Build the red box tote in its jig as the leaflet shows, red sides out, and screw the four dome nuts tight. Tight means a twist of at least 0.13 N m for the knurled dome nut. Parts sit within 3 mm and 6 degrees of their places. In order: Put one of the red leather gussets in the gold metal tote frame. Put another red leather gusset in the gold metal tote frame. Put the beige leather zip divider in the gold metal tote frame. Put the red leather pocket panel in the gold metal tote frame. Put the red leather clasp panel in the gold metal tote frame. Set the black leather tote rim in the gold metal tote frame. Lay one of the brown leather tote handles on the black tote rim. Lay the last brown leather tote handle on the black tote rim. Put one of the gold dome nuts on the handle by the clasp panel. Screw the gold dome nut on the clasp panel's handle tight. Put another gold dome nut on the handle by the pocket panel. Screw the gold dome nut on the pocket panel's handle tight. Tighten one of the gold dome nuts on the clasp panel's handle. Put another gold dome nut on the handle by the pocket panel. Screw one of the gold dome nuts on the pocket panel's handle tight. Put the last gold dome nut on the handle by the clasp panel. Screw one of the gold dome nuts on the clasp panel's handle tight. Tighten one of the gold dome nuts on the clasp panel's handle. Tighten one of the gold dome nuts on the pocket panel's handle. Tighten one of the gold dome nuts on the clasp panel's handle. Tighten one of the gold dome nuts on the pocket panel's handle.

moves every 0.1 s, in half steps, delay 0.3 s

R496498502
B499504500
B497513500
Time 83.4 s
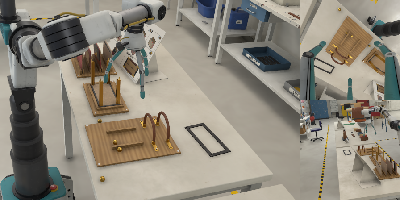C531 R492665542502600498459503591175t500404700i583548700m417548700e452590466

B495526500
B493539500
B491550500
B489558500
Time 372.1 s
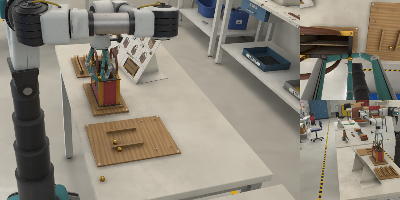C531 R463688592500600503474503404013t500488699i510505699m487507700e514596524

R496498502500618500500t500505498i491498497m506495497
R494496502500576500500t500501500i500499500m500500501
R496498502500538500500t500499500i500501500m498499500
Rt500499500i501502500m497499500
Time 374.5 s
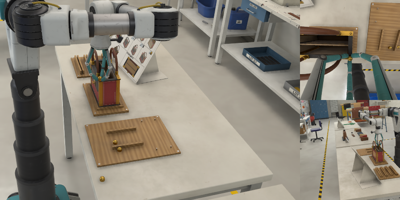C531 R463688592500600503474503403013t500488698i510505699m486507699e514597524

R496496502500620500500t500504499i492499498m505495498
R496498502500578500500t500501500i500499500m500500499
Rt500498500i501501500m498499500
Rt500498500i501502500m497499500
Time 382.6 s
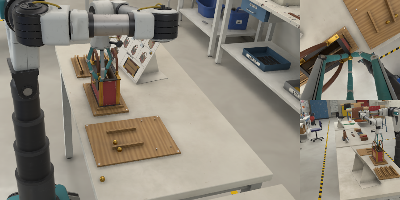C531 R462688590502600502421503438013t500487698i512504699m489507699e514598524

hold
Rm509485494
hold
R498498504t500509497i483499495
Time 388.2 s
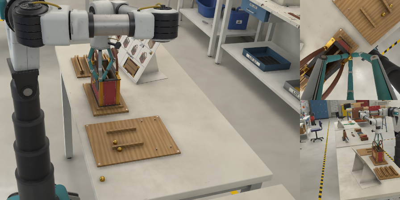C531 R462688589502600502411503455012t500488699i511504699m489508699e514597524

R498498502500506500500t500499500i501502500m497500500
Rt500498500m496500500
R498498500500478500500i501502499
R496498502500434500500m497499500e500490498
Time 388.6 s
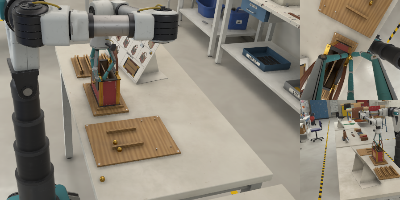C531 R461688589503600501403503478017t500486699i514504700m488510699e514598524

R496498502500392500500m499499500
R498498502500366498500t500499500i501502500
R498498500500358498500
R498498500500354500500t500499500
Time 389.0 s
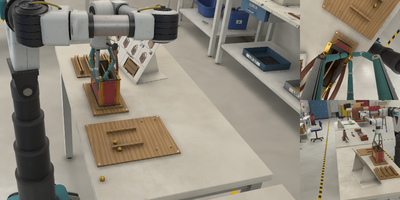C531 R462688589502600502408503461021t500484699i515506699m485510699e514598524

R496498500500378500500t500499500m500499500
R496498500500422500500i500501500
hold
R496498500500488500500
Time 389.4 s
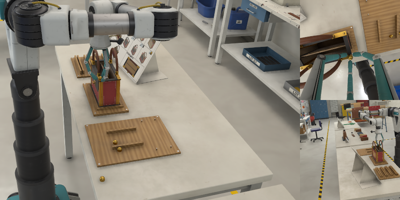C531 R463688591501600503463503407023t500483699i516508699m484510699e514597524

hold
hold
hold
R496498500500504500500
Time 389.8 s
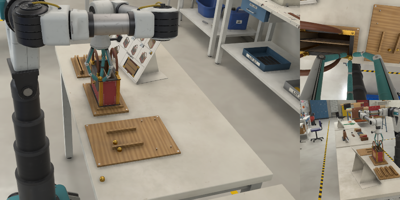C531 R463688592500600503486503401024t500482699i516509699m484509699e514596524

R496498500500508500500t500502500i499500500m502499500
Rt500504500i497498500m503498500
Rm503498500
R496500500500502500500t500505500i497498501m503498501
Rt500506500i497498501m504498501
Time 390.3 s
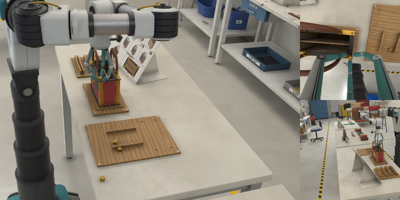C531 R463688592500600503484503401023t500482699i515509699m485509699e514596524

R496500500500502500500i496498500m499500500
Rt500507499i499500499m499500499
R496500500498502500500t500508499i500500499
R496500500498508500500t500508499e500496500
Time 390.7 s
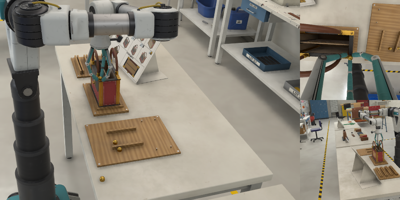C531 R463688592500600503482503402018t500484701i513507700m487508701e514597524

R496498500500542500500t500507499
R496498500500582500500t500508499
R496500500500614500500t500506498i496498499m506496498
R498500498500628500500t500509496i489495496m511493496e502506496
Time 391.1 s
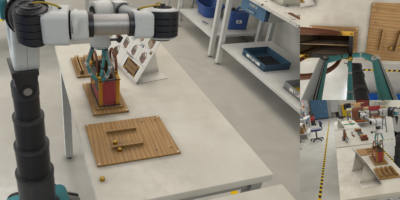C531 R463688592500600503479503402016t500489701i512507699m485509700e514597524

R498498498500632500500t500511494i483493494m515492494
R498498500500626500500t500508497i487495496m510495497
R496498500500592500500t500502500i496500499m503497499
R496498500500554500500t500499501i501503500m498497500
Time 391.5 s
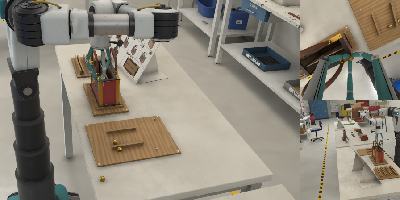C531 R463688590501600503428503431012t500492700i513505699m487508699e514597524

Rt500499500i501504500m496497500
Rt500499500i502504500m495498500
Rm495499500
R496500502498502500500t500495499i505503500m493501500
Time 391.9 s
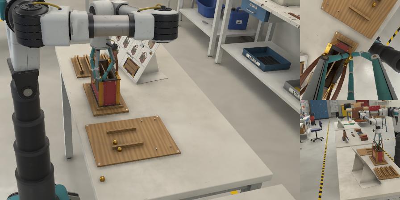C531 R462688589502600502404503473016t500488701i514504699m489511699e515598524

Rt500493499i503503500m493501500
R496498502500496500500t500493498i500502500
R498498500500460498500t500498499m501500500
R498498500500418498500t500501500m503499500
